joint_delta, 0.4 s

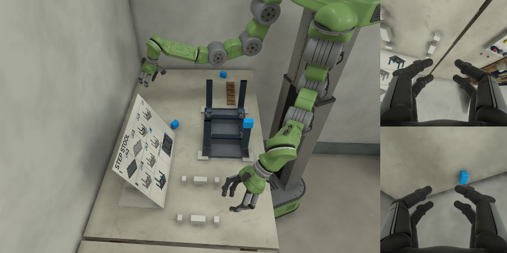R joints 15 17 46 48 132 113 83, 640 -395 995, 24 -26 -93, 74 68 0, 44, tips 18 -30 146, 18 30 147, -18 30 147, -18 -30 146. L joints 39 -7 60 67 58 -112 -87, 550 460 1037, 57 0 -82, 1 100 1, 42, tips 18 29 146, 18 -29 147, -18 -29 146, -18 28 146. Torso joints 775. Base. Camera 819 861 1874, -22 -67 -71, -94 35 -4

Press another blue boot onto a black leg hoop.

R500502504500496508495501t500500500i500501500m500500500r500500500 L501502505499504493505499t500500500i500500500m500499500r500500500 T456 B500500500
